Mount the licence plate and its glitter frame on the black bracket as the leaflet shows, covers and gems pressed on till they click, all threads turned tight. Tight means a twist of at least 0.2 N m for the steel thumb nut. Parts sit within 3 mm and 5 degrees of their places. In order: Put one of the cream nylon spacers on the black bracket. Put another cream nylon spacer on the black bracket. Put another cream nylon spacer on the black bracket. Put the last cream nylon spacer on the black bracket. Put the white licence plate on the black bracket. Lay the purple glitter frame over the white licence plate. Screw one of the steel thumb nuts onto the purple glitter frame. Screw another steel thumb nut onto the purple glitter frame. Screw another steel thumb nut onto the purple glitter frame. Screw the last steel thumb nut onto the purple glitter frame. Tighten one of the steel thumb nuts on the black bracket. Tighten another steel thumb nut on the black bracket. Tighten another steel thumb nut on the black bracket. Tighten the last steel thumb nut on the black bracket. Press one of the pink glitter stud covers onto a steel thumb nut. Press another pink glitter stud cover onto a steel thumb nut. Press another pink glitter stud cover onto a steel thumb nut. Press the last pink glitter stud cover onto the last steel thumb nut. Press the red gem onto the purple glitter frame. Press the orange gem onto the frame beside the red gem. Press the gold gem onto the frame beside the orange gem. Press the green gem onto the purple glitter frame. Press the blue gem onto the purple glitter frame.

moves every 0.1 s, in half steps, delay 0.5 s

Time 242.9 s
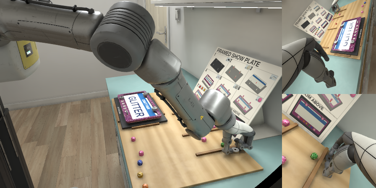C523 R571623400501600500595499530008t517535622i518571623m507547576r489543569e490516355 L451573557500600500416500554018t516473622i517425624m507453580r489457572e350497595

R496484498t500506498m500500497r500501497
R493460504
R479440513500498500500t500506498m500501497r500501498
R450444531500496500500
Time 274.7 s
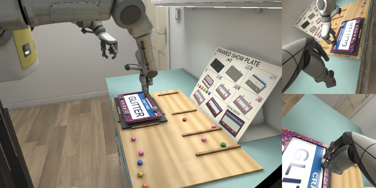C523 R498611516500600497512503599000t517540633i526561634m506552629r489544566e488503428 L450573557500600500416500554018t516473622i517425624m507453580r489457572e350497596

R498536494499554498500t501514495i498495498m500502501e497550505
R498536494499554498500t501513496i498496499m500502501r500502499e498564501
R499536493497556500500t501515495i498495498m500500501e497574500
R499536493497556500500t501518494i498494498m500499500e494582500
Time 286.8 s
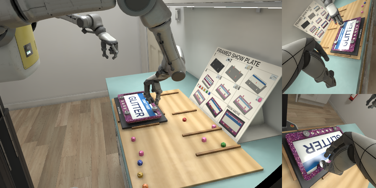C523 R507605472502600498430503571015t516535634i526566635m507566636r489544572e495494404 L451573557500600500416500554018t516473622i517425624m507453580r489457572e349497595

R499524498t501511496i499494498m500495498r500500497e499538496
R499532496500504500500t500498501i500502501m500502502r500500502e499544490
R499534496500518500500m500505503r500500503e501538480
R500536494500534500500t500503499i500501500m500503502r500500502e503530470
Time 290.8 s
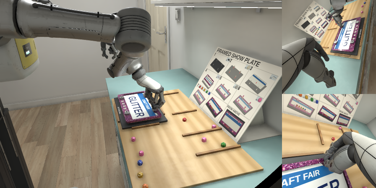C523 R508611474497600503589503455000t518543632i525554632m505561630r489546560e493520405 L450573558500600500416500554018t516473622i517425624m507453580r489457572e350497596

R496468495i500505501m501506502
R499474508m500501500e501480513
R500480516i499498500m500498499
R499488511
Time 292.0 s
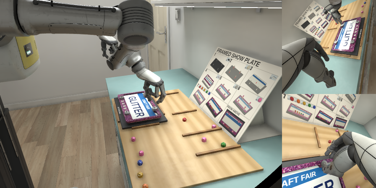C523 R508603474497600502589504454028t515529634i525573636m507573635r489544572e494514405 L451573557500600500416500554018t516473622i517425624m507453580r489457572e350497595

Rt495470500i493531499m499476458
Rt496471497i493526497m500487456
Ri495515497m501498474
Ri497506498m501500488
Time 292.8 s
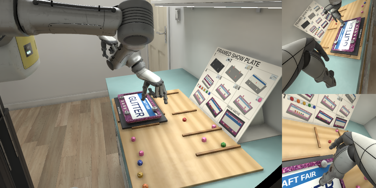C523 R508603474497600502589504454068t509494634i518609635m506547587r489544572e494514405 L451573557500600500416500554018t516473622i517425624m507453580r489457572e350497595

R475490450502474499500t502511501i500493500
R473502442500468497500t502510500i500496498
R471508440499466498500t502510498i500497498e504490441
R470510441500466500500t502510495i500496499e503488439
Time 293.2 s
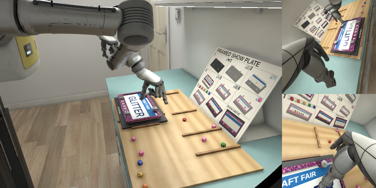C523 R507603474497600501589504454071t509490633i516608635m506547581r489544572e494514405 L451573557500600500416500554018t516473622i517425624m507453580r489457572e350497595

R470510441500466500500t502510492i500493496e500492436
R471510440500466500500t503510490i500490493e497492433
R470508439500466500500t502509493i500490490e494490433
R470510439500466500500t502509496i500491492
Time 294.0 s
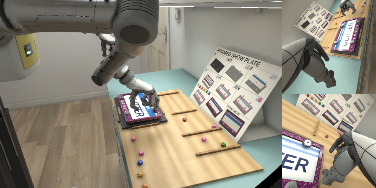C523 R496604451499600500600501500034t514518624i516588630m506547580r489544572e496509380 L451573557500600500416500554018t516473622i517425624m507453580r489457572e350497595

R473520442502466499500t500503500i500497500e462524405
R474528446503466500500t500499500i501494499r500500499e455532406
R483538462503474500500t500505499i502490497m500500497r500500497
R492544478502482499500t500502500i500499500m500501500r500499500
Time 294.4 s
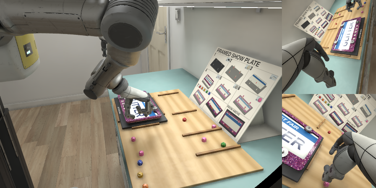C523 R490606438500600500597500525020t516525622i517576624m506547580r489544572e493508364 L451573557500600500416500554018t516473622i517425624m507453580r489457572e350497596

R496530490i499503501
R497512497m500500502
R499500498501500502500
hold
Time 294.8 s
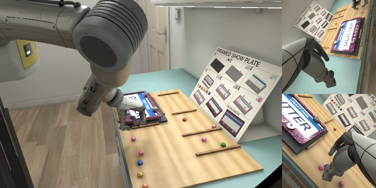C523 R485611427501600500587499549016t516527622i518571623m506547580r489544571e486512345 L451573557500600500416500554018t516473622i517425624m507453580r489457572e350497595

hold
hold
hold
hold
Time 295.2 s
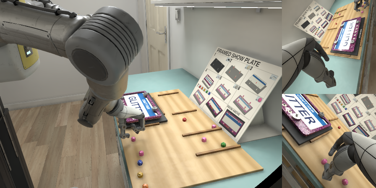C523 R484617425501600500584499554014t516529622i518572624m506547580r489543571e483517341 L451573557500600500416500554018t516473622i517425624m507453580r489457572e350497595

R502498499
hold
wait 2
R499510498
R497522500
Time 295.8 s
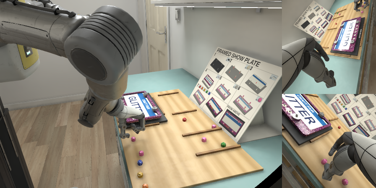C523 R484617425501600501584499554014t516529622i518572624m506547580r489543571e483517341 L451573557500600500416500554018t516473622i517425624m507453580r489457572e350497595

R497526500
R497524500e502516511
R499516498
R499510498
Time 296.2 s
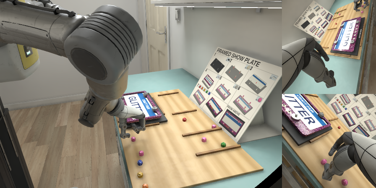C523 R485617425501600501584499554014t516529622i518572624m506547580r489543571e483517341 L451573557500600500416500554018t516473622i517425624m507453580r489457572e350497595

hold
hold
Rt500501500i500499500
Rt501505500i501496500
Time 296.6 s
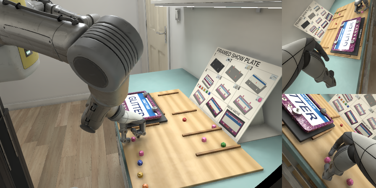C523 R484622425501600501584499554014t516529622i518572624m506547580r489543571e483520342 L451573557500600500416500554018t516473622i517425624m507453580r489457572e350497596

hold
hold
Rt501504500i500496500
Rt501504500
Rt501504500i500496500
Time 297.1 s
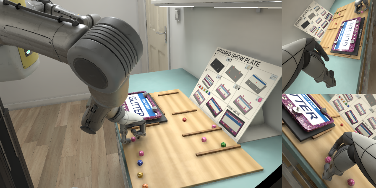C523 R485623425501600501584499554014t516529622i518571623m506547580r489543571e483521342 L451573557500600500416500554018t516473622i517425624m507453580r489457572e350497596

Rt501504500i501495500
Rt501504500
Rt500501500i500499500
Rt500503499i500496498m500500499r500501498
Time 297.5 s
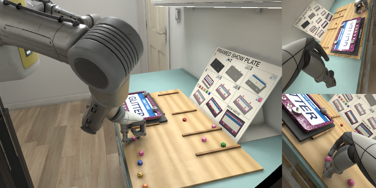C523 R485623426501600501584499554007t517535622i518569623m506547580r489543571e483521342 L451573557500600500416500554018t516473622i517425624m507453580r489457572e350497596

Rt500505498i501493497m500500496r500500497
Rt500505498r500500497
Rt500505498i501493498m500500497r500500497
Rt500505498m500500497r500500497
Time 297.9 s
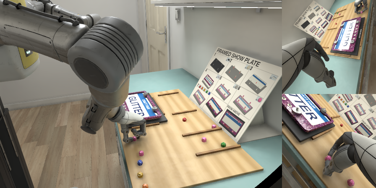C523 R485622426501600501584499554003t518538622i518569624m506547580r489543571e483521342 L451573557500600500416500554018t516473622i517425624m507453580r489457572e350497596

Rt500505498m500500497r500500497
Rt500505498m500500497r500500497
Rt500505498m500500497r500501497
R497494497
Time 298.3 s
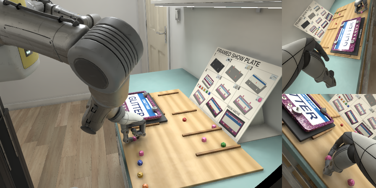C523 R485623426501600501584499554002t518539622i518568623m507547576r489543568e483521342 L451573557500600500416500554018t516473622i517425624m507453580r489457572e350497596

R496484498t500505499m500500497r500501498
R498460504
R502438514t500505499m500501498r500501498e512456511
R507436547t500506498e527458540
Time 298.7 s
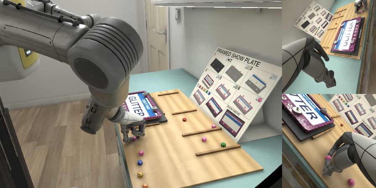C523 R485623426501600501584499554002t518539621i518568623m507547573r489543564e483521342 L451573557500600500416500554018t516473622i517425624m507453580r489457572e350497596

R509450580e539472575
R512468601t500507498i501494498m500501499r499502499e542488596
R516482609e537498606
R516490609e530504610
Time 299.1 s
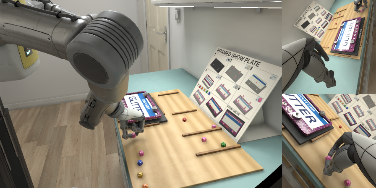C523 R485617426501600501584499554002t518539622i518567623m507547569r489545562e483519342 L451573557500600500416500554018t516473622i517425624m507453580r489457572e350497596

R513492609e523504608
R511492607e516502606
R514490607e509502601
R516490609e503500601
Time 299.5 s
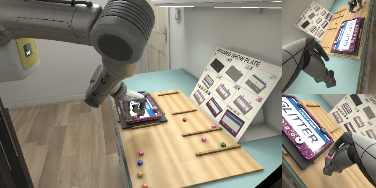C523 R487608444500600501584499554003t518539622i518568623m507548568r489546560e490512355 L451573557500600500416500554018t516473622i517425624m507453580r489457572e350497596

R514492607
R514490607
R514490607e487504597
R514490607e481500602
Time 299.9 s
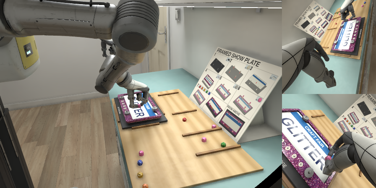C523 R490607468500600500584500554003t518539622i518568623m507548568r488547560e496513379 L451573557500600500416500554018t516473622i517425624m507453580r489457572e350496595

R513492603
R510504581
R508514552
R504512523
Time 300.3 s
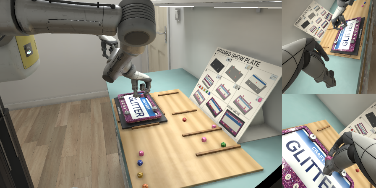C523 R494605492500600500584500554003t518539622i518568623m507548568r488547560e495513400 L451573557500600500416500554018t516473622i517425624m507453580r489457572e350496595

hold
hold
hold
hold
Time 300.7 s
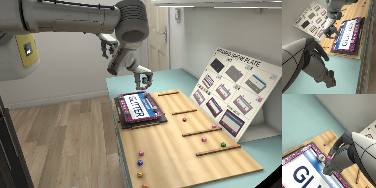C523 R496606513500600500584500554003t518539622i518568623m507548568r488547560e491514419 L450573558500600500416500554018t516473622i517425624m507453580r489457572e350496596

hold
hold
R499498496
hold
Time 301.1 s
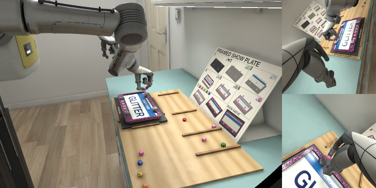C523 R497607515500600501584499554003t518539622i518568623m507548568r488547560e489516421 L451573557500600500416500554018t516473622i517425624m507453580r489457572e350496596

hold
hold
R500504500
R503510500
R503512500
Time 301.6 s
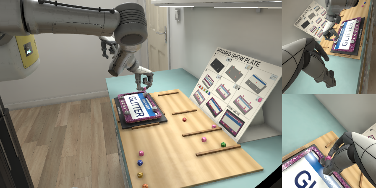C523 R497607515501600501584499554003t518539622i518568623m507548568r488547560e489516421 L451573557500600500416500554018t516473622i517425624m507453580r489457572e350496596

R499512498
R497508497e497506508
R499506498e496502511
R499504498
R500504497
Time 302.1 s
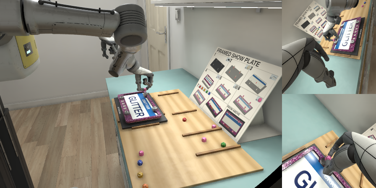C523 R497608515501600501584499554003t518539622i518568623m507548568r488547560e489518421 L451573557500600500416500554018t516473622i517425624m507453580r489457572e350496596

hold
hold
hold
hold
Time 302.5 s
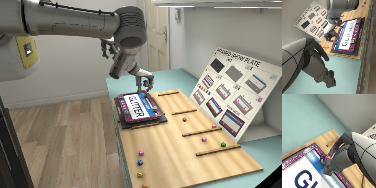C523 R497611515501600501584499554003t518539622i518568623m507548568r488547560e489519422 L451573557500600500416500554018t516473622i517425624m507453580r489457572e350496596

hold
hold
R497496497
hold
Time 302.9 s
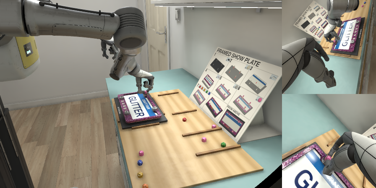C523 R498612515501600501584499554003t518539622i518568623m507548568r488547560e488519422 L451573557500600500416500554018t516473622i517425624m507453580r489457572e350496596

hold
Rt500506498
Rt500505498i501495498
Rt500502499i500498499
Rt500499500i500501500
hold
Rt500499500i500501500
Rt500499500
Rt500497500i500503500
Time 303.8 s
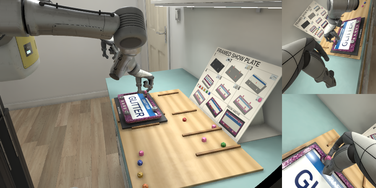C523 R497611515501600501584499554003t518539622i518568623m507548568r488547560e489519422 L451573557500600500416500554018t516473622i517425624m507453580r489457572e350496596

Rt499494500i499504500m500499504r500498503
Rt499494500m500499506r500499505
Ri500501500m500500506r500499506
R499498498i500499500m500500507r501499506
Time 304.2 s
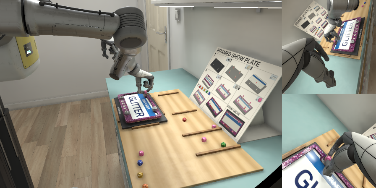C523 R497611515501600501584499554006t518538622i518570624m507548568r488547560e489519422 L451573557500600500416500554018t516473622i517425624m507453580r489457572e350496596

R502494499t500499500i500498500m500500506r501499505
R503488500r500498504
R503478500m500500502r500499503
R499470498t500502500i500498500
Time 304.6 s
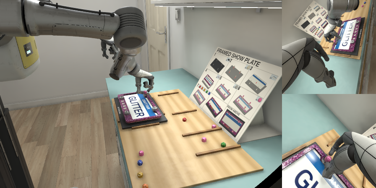C523 R497611515501600501584499554013t517532622i517573624m507547573r488546564e489519422 L451573557500600500416500554018t516473622i517425624m507453580r489457572e350496596

Rt501505500i501495500m500500501
Ri501495500
R499500498498500501500t501505500i501494500
R499500498t501505500i500495500
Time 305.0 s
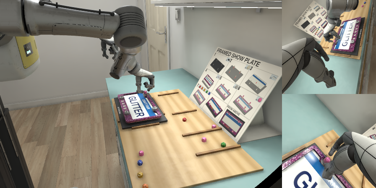C523 R498610515501600501584499554013t516530622i518572624m507547579r489544570e489519422 L451573557500600500416500554018t516473622i517425624m507453580r489457572e350496596

R499500498t501505500i500495500
R497500497t501505500i501494500
R497502497t501505500i501494500
R497502497t501505500i501494499
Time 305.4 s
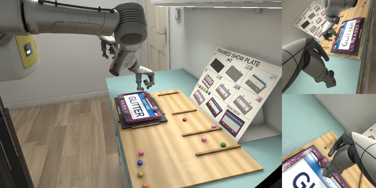C523 R498607515501600501584499554006t517535622i519568624m507547580r489544571e489516421 L451573557500600500416500554018t516473622i517425624m507453580r489457572e350496596

R499506498t500501500i500499499
R499510498t500504499i500495498m500500499r500500499
R497512497t501509496i502490495m500500497r500500497
R497516497t502514494i503486493m500500496
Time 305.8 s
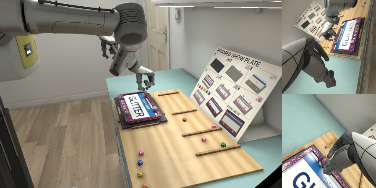C523 R498607515500600500584500554000t518541622i519561624m507547580r489544571e489516422 L451573557500600500416500554018t516473622i517425624m507453580r489457572e350496596

Rt501513494r500500497
Rt501513495m500500497r500500497
Rt501512495m500500497r500500497
Rt501512495m500500497r500500497
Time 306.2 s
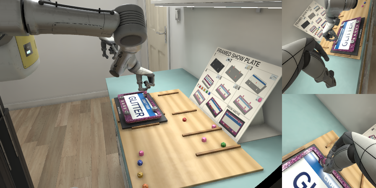C523 R498609515500600500584500554000t519544622i519558623m507547579r489544571e489517422 L450573557500600500416500554018t516473622i517425624m507453580r489457572e350496596

R496508493t501512495m500500498
R501488483t500505498i501494497m500499500r500500501e506486492
R511470467t498493500i499506500m500500502r500500504e514466477
R527470439t497484501i498515501m500501505r500500506e522468449
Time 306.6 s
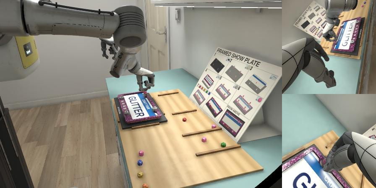C523 R498609516500600500584499554000t519546621i520557622m507547575r489544567e489518422 L450573557500600500416500554018t516473622i517425624m507453580r489457572e350496596

R542482415t497485501r500500505e525478428
R549498404m500500502e521490418
R549504404m500500502e517492419
R547506405i500501500e512492423
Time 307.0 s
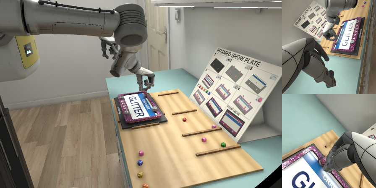C523 R499608514500600500584500554000t519545621i520557622m507547573r489544565e489517421 L451573558500600500416500554018t516473622i517425624m507453580r489457572e350496596

R547506405m500500502e508494421
R547502405e504494422
R549504404m500499501e500494421
R549506404e497494423
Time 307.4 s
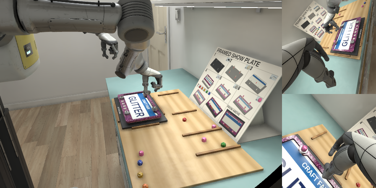C523 R508605496500600500584500554014t516530622i518571624m507548577r489544571e494512406 L451573557500600500416500554018t516473622i517425624m507453580r489457572e350496595

R547508405e492496424
R547504405e492494433
R547504405e489490435
R547506405e485494434
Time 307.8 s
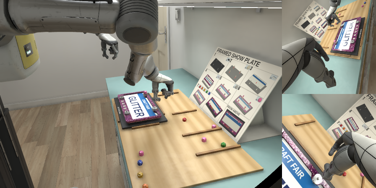C523 R519606476500600500584500554014t516529622i518572624m507547580r489544571e496510388 L451573557500600500416500554018t516473622i517425624m507453580r489457572e350496595

R547504405e484500439
R547506405e482500444
R547506405e482496449
R547506405e484496458
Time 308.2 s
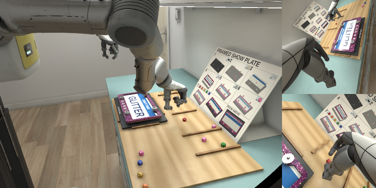C523 R530608456500600500584500554014t516529622i518572624m507547580r489544571e495508371 L451573557500600500416500554018t516473622i517425624m507453580r489457572e350496595

R547510411e485502465
R534526433500500497500e489520478
R518538457e492538488
R508526479
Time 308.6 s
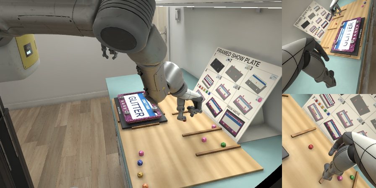C523 R540609436500600500584500554014t516529622i518572624m507547580r489544571e491507357 L451573557500600500416500554018t516473622i517425624m507453580r489457572e350496595

hold
hold
hold
hold
